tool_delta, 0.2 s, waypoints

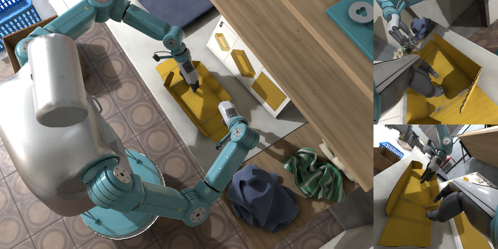R 72 1280 520, -7 97 25, -27 -26 93, 18, tips 15 24 125, 15 70 126, 6 44 74. L -53 1338 673, 1 100 0, -59 0 81, 18, tips 15 -23 125, 15 -70 126, 6 -43 74. Base. Camera 2155, -5 93 35, 100 5 0

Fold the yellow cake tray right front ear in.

R533478494500504484499t500500500i500500500m499500500 L501501509499500500504t498500500i499493501m500501499 B500500500
